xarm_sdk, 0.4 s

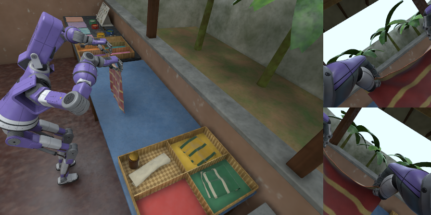R 546 -131 412, 52 10 -85, 84 15 53, 0, tips 15 40 123, 22 54 126, 5 53 124, -13 48 122. L 545 119 412, 52 -9 -85, -83 14 -53, 0, tips 15 -43 122, 21 -56 125, 4 -55 124, -13 -51 122. Base. Camera 280 -1166 1025, 39 64 -66, 89 -44 11
right.set_servo_cartesian([545.7, -130.6, 411.6, 148.1, -0.2, 100.3])
right.set_gripper_position(0)
right.move_thumb(15.2, 40.0, 123.5)
right.move_index(22.2, 53.6, 125.8)
right.move_middle(4.6, 53.3, 124.5)
right.move_ring(-12.5, 47.8, 122.1)
left.set_servo_cartesian([545.1, 119.3, 411.6, -147.8, 0.0, -99.7])
left.set_gripper_position(0)
left.move_thumb(14.9, -43.4, 122.3)
left.move_index(20.7, -56.4, 125.2)
left.move_middle(4.4, -54.7, 124.1)
left.move_ring(-12.6, -51.1, 121.6)
base.move(0.0, 0.0, 0.0)

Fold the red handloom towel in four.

right.set_servo_cartesian([545.4, -130.7, 411.6, 148.1, -0.3, 100.3])
right.move_thumb(17.0, 54.0, 118.4)
right.move_index(20.4, 41.7, 120.8)
right.move_middle(4.3, 50.5, 123.0)
right.move_ring(-12.5, 47.7, 122.1)
left.set_servo_cartesian([544.9, 119.7, 412.2, -147.8, 0.0, -99.8])
left.move_thumb(17.1, -53.6, 117.7)
left.move_index(20.3, -47.2, 122.1)
left.move_middle(3.8, -52.1, 123.0)
base.move(-34.4, -30.3, 0.0)
